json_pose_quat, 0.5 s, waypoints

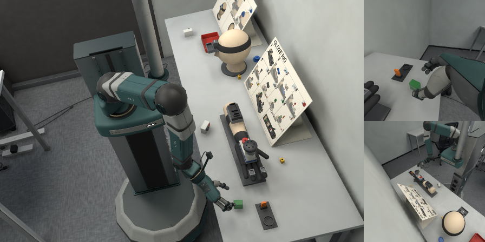R 410 335 88, 2 66 -75, 100 -3 0, 60, tips 15 9 124, 23 85 126, 7 84 125. Base. Camera 1042 199 1383, -63 2 -78, 18 97 -13
{"arm": {"position": [0.410, 0.335, 0.088], "rotation": [0.247, -0.672, -0.650, -0.255], "gripper": 0.060, "thumb": [0.015, 0.009, 0.124], "index": [0.023, 0.085, 0.126], "middle": [0.007, 0.084, 0.125]}, "base": [0.000, 0.000, 0.000]}

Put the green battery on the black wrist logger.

{"arm": {"position": [0.418, 0.330, 0.070], "rotation": [0.250, -0.679, -0.638, -0.263], "index": [0.023, 0.084, 0.126]}}
